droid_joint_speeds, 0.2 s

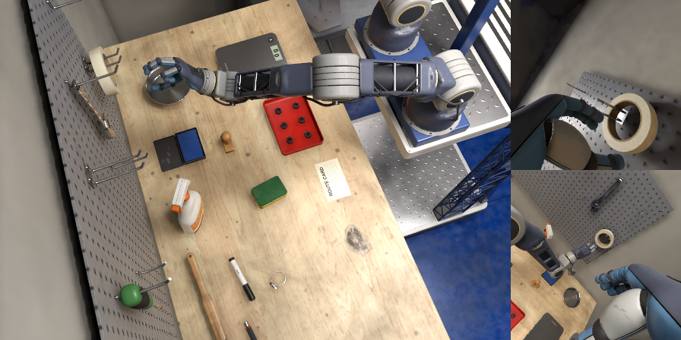R joints 4 -27 5 93 1 77 1, 450 -105 686, 0 0 -100, 100 0 0, 81, tips 13 -10 103, 18 89 104, 3 90 105, -11 90 102. L joints 1 57 32 89 -8 -87 -45, 897 -77 438, 100 5 1, -1 26 -96, 44, tips 13 -11 104, 20 -68 105, 6 -68 106, -8 -34 55. Torso joints 732. Camera 850 623 1503, -10 -35 -93, -95 32 -2

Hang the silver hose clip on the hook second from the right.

[0.00, 0.00, 0.00, 0.00, 0.00, 0.00, 0.00, 0.00, 0.000, 0.000, 0.000, 0.000, 0.000, 0.000, 0.000, 0.000, 0.000, 0.000, 0.000, 0.000, 0.03, -0.02, 0.00, 0.06, -0.01, -0.04, 0.01, 0.45, 0.000, 0.000, 0.000, 0.000, 0.000, 0.000, 0.000, 0.000, 0.000, 0.000, 0.000, 0.000, 0.000]
